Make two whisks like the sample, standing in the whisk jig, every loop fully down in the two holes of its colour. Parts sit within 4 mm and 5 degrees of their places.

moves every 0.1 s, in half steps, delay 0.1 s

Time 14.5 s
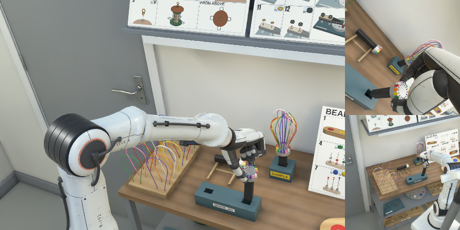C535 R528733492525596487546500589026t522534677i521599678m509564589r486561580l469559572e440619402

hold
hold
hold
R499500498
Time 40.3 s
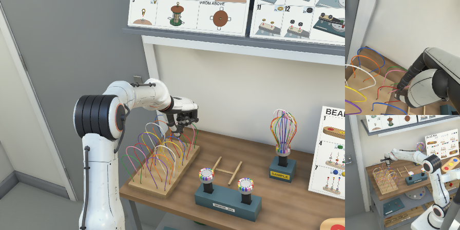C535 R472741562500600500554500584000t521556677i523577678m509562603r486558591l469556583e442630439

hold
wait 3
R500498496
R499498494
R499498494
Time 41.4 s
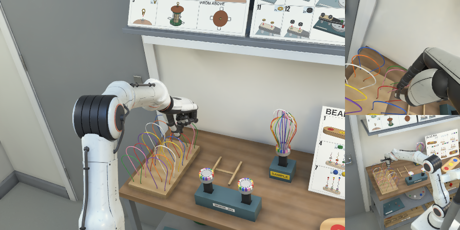C535 R472740561500600500554500584000t521558677i523578679m509562601r486558589l470556580e442630438

R501470497
R502462496
R512460493
R525462484
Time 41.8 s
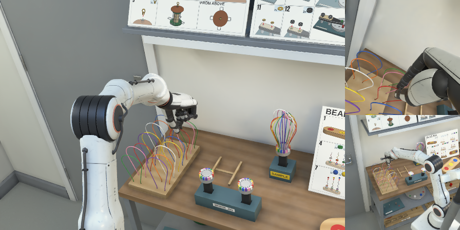C535 R472735561500600501554500584000t521558677i523578679m509562601r486558589l470556580e441629436

R547464473
R567462463
R581458452
R585452440
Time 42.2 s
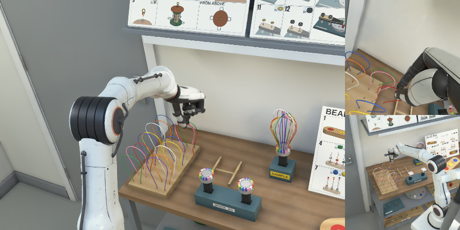C535 R482727556500600501554500584000t521558677i523577679m509562601r486558589l470556580e443626430

R577450426
R567452414
R558454407
R554456405
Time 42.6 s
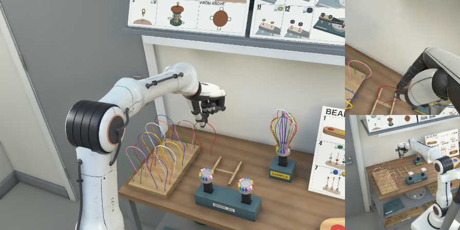C535 R499716540499600501554499584000t521558677i523578679m509562601r486558589l470556580e444622418

R552456402
R550456403
R550456406
R549458408
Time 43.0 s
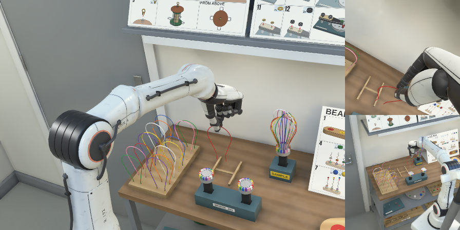C535 R510707520499600502554499584000t521558677i523577679m509562601r486558589l470556580e440619405

R546466415
R541478422
R535492436
R528502447
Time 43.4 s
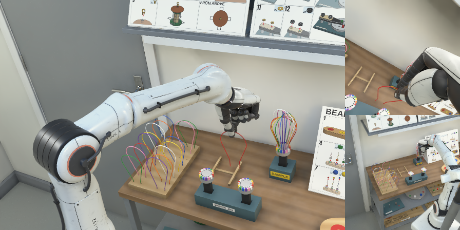C535 R521699502499600502554499584000t521558677i523577679m509562601r486558589l470556580e435619397

R521508461
R515508472
R510506482497500499500
R504504488
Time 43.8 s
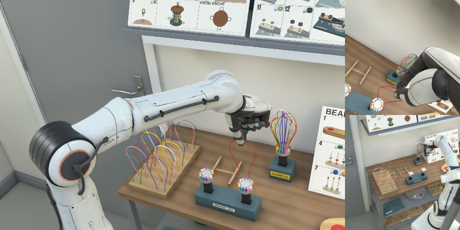C535 R526701493499600501554499584000t521558677i523577679m509562601r486558589l470556580e434619396

R501502494
hold
hold
hold
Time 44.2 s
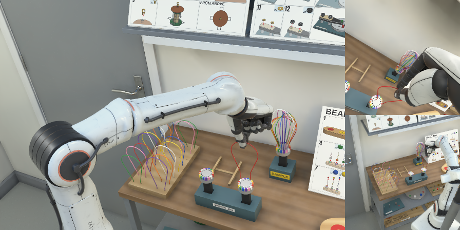C535 R526701491499600500554500584000t521558677i523577679m509562601r486558589l470556580e434619396

hold
hold
hold
R498500501
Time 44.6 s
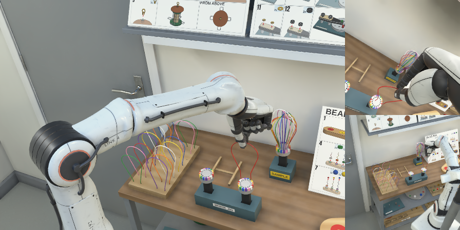C535 R526701491499600500554500584000t521558677i523577679m509562601r486558589l470556580e434619396

hold
hold
hold
R499502498
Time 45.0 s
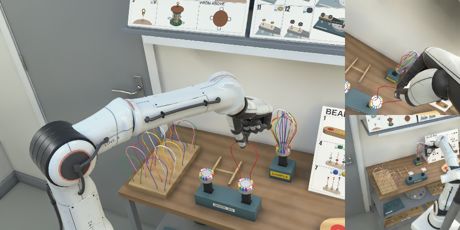C535 R526701491499600500554500584000t521558677i523577679m509562601r486558589l470556580e434619396

R499506498502500499500
R499510498503500501500
R499512498503500501500
R499514498504498500500
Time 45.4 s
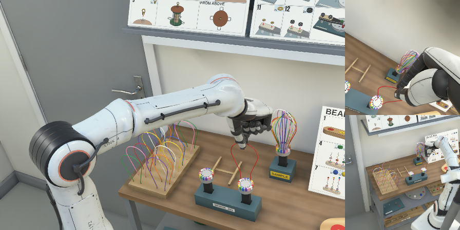C535 R526703491499600501554499584000t521558677i523577679m509562601r486558589l470556580e434619396

R499514498
R499510498
R499508498503500501500
hold
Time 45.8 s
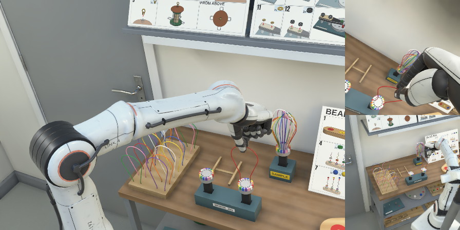C535 R526706491499600503553498585000t521558677i523577679m509562601r486558589l470556580e434619396

hold
hold
hold
hold
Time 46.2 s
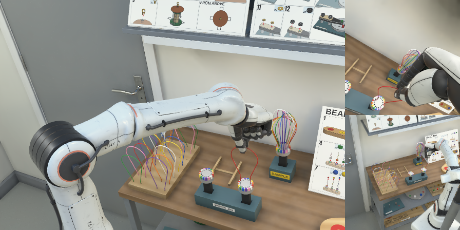C535 R526706491499600504553497585000t521558677i523577679m509562601r486558589l470556580e434619396

hold
hold
hold
hold
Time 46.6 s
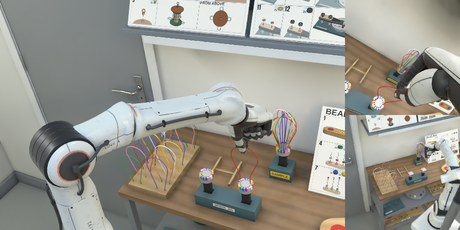C535 R526706491499600504553497585000t521558677i523577679m509562601r486558589l470556580e434619396

R500500500
R500502500
hold
R498502501
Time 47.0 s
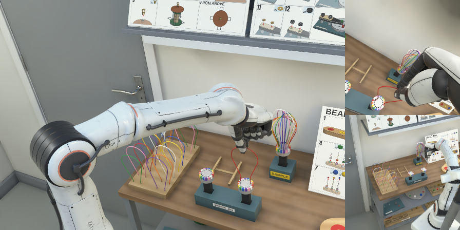C535 R526706491499600504553497585000t521558677i523577679m509562601r486558589l470556580e434619396

R498502501
R500504500
R499504498
R499504498
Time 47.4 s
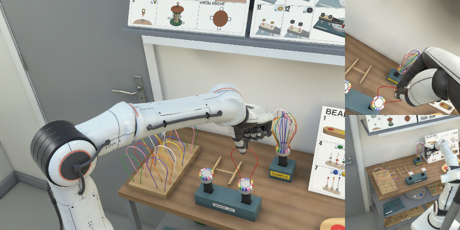C535 R526707492499600504553497585000t521558677i523577679m509562601r486558589l470556580e434619396

R499506498
R500508500
R500508500
R500510500
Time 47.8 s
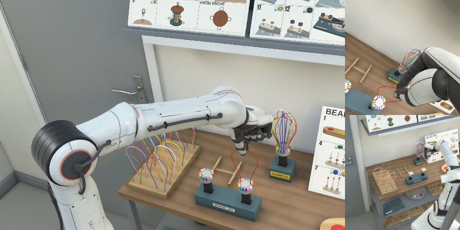C535 R526709492499600504553497585000t521558677i523577679m509562601r486558589l470556580e435619396

R500510500
R500510500t501503499i500496499m500500499r500500499
R498512501t500501500i500499500r500500499
R499512503t500499500i500501500m500500501r500500501
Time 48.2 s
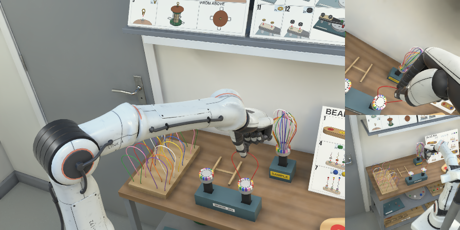C535 R526711492499600504553497585000t521557677i523578679m509562600r486558589l470556580e435619397

R501508502t500499500i500501500m500500501r500500501
Rt500498500i500502500
R499500498t500498500i500503500
Rt500494499i499505499l500500501
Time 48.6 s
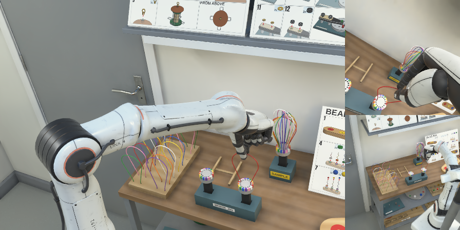C535 R527713492499600504553497585000t521555678i523579679m509562601r486558589l470556580e436619397

Rt500493499i499505499m500500502r500500502l500499502
Rt500495499m500500503r499500503l500500502
Ri500501500l500500502
R497482499m500500502r500499502l500500502
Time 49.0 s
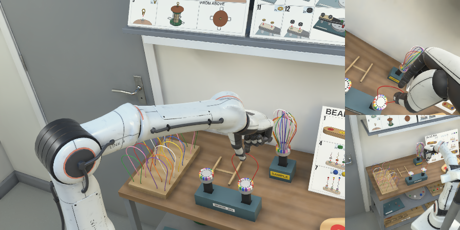C535 R527713492499600504553497585003t521549677i522584678m509562603r486558591l470556582e436619397

R494464501
R467460516
R435472536r500500501
R410490549497500499500
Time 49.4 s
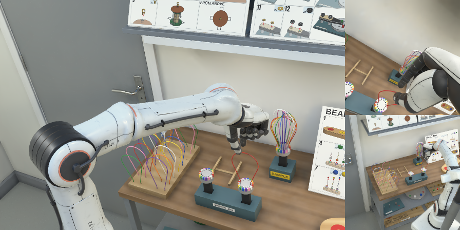C535 R524708493499600505553497585003t521549676i523584678m509562605r486557593l469556584e434619396

R400504555
R400520555498500501500
R402532554498500501500
R402540551
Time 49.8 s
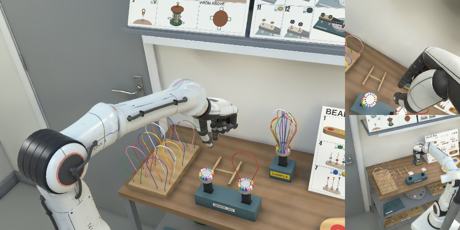C535 R501709506500600502554498584003t521549676i523584678m509562605r486557594l469556584e431619391

R401542552
R401540552499500503500
R402540554
R407538551
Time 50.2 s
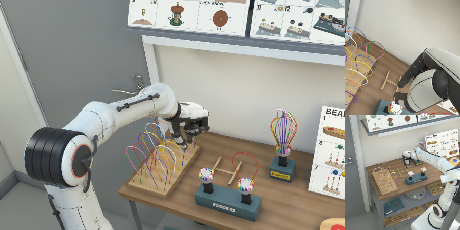C535 R479718518500600500554499584003t521549676i523584678m509562605r486557594l469556584e433619394

R419534544501500502500
R433528537
R447524528501500502500
R459522521
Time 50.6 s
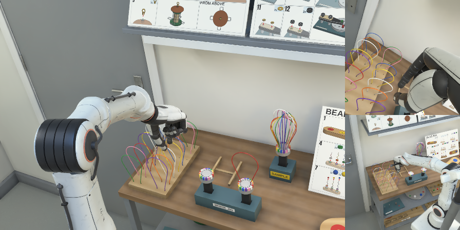C535 R464725526501600500554500584003t521549676i523584678m509562605r486557594l469556584e435619402

R467518516
R480512510
hold
R501500497
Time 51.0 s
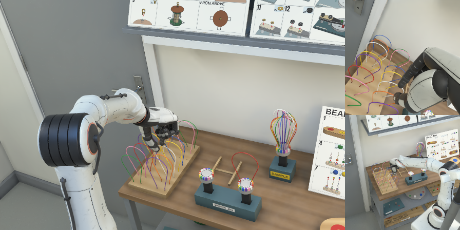C535 R456729531501600500554500584003t521549676i523584678m509562605r486557594l469556584e434619406

hold
hold
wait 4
R502498496
hold
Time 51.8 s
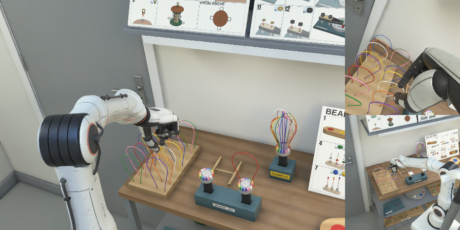C535 R456729530500600500554500584003t521549676i523584678m509562605r486557594l469556584e434619406

R502498499
hold
R499504498
R496514493
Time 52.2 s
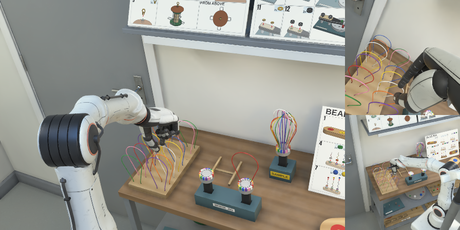C535 R456729530500600500554500584003t521549676i523584678m509562605r486557594l469556584e434619406

R497524492
R499528494
R501528497498502501500
R500526500
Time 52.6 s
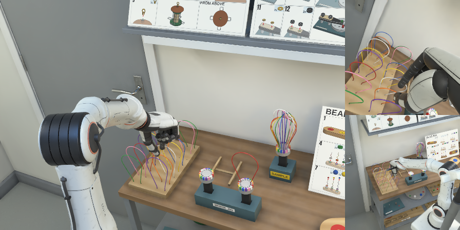C535 R456734529500600500554500584003t521549676i523584678m509562605r486557594l469556584e435619408

R500524500500500500500
R501520497
R501512497
R502504499
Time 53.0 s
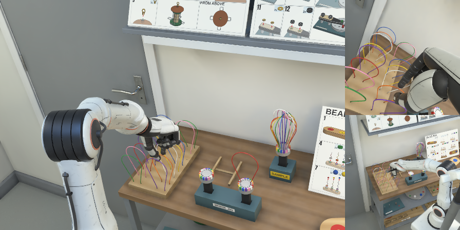C535 R456739529500600499554501584003t521549676i523584678m509562605r486557594l469556584e435620411

hold
hold
Rt500501500i500498500
Rt500504500i500495500
Ri500495500
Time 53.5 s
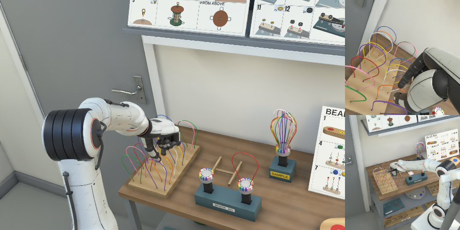C535 R456740529500600500554500584002t521549676i523583678m509562605r486557594l469556584e435620411

Rt500504500i501494500
Rt500504500i501494500
Rt500504500i501495500
Rt500504500
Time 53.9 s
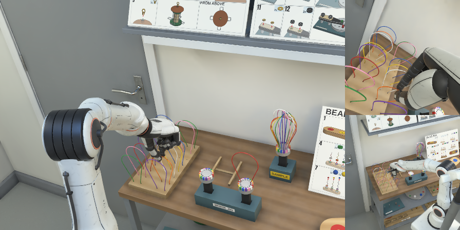C535 R456740529500600500554500584000t521554677i523576679m509562605r486557594l469556584e435620411

Rt500502499i500496498r500500499
Rt500501499m500500498r500500497l501500498
Rm500500496r500500496l501500497
Rr500501497
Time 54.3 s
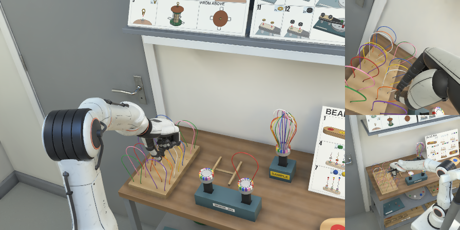C535 R456740529500600500554500584000t521554677i523575678m509562604r486557592l470556583e435620411

hold
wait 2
Rt501503499i500499500m500500499r499500499l500500499
hold
R501496497
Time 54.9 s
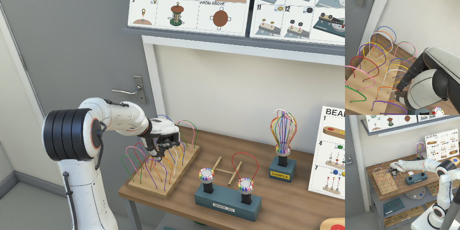C535 R456740529500600500554500584000t521554676i523575678m509562601r486558590l470556581e435620411

R501492497
R499486498
R499482498
R501472497
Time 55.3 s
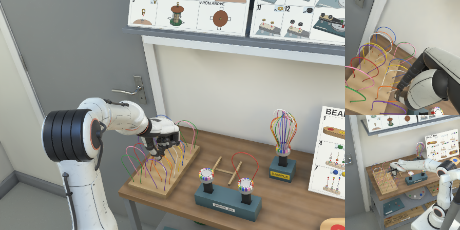C535 R456739529500600500554500584000t522555676i523575678m509562600r486557589l470556580e435620411

R501464497
R505460497
R510458494
R523446488
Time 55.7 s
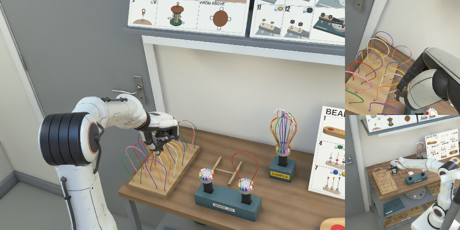C535 R456733529500600500554500584000t522555676i523575678m509562600r486557589l470556580e434619407

R537436480
R547422473
R554410469
R558402469
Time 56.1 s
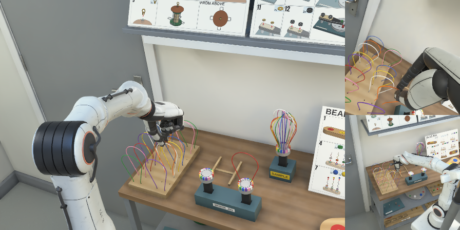C535 R462721526500600500554500584000t522555676i523575678m509562600r486557589l470556580e434619398

R560404467
R563410465499494498500
R571416463499486498500
R563436465497482499500
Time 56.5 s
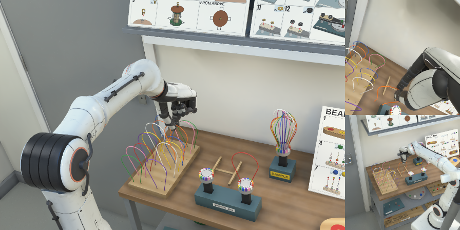C535 R476698519500600501553500585000t522555676i523575678m509562600r486557589l470556580e432619389

R551458473497480499500
R546470476499480498500
R546472476500480500500
R556462470500476500500
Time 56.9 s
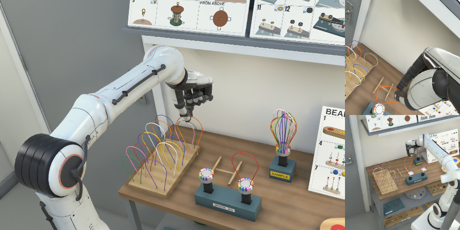C535 R487688513500600500541500591000t522555676i523575678m509562600r486557589l470556580e430619389

R570454461500470500500
R580448458500466500500
R581448456497464499500
R578454459497466499500
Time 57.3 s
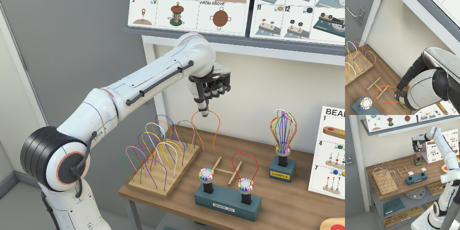C535 R503677505500600501519499598000t522555676i523575678m509562600r486557589l470556580e432619394

R571466463498470501500
R560482467498476501500t500501500i501497499
R550498471498486501500
R542506476496492500500
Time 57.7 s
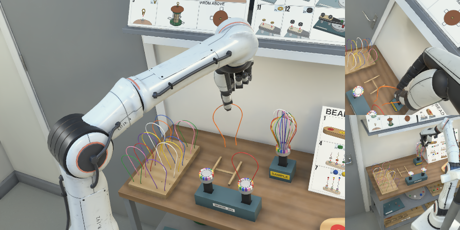C535 R518670497500600501496499600000t522555676i523575678m509562600r486557589l470556580e442619402

R532510483497494499500
R520508487
R511504491498498501500
R506502494
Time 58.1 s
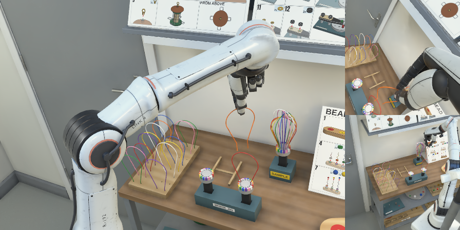C535 R525671493500600501491499600000t521554677i524574678m509562600r486557589l470556580e447620404

R503502498
R500500500499500498500
hold
hold
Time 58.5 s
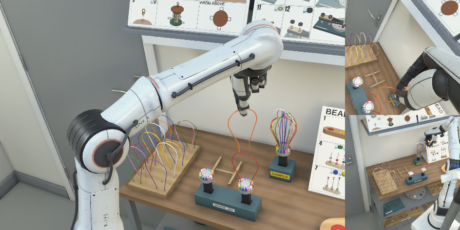C535 R527672492499600500490500600000t521554677i524574678m509562600r486557589l470556580e449620405

hold
hold
hold
R496498498
